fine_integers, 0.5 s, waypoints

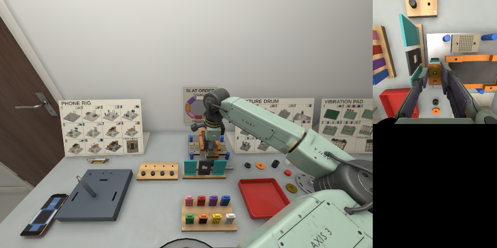R 647 -102 120, 0 0 -100, 100 -3 0, 27. Base. Head 0 36. Camera 243 0 557, 81 0 -59, 0 -100 0
64671,-10228,12043,-22585,-21833,15,2730,0,0,0,9,6285

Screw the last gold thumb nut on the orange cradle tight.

64663,-10232,12142,-24163,-20071,15,1698,-2,0,0,24,6287
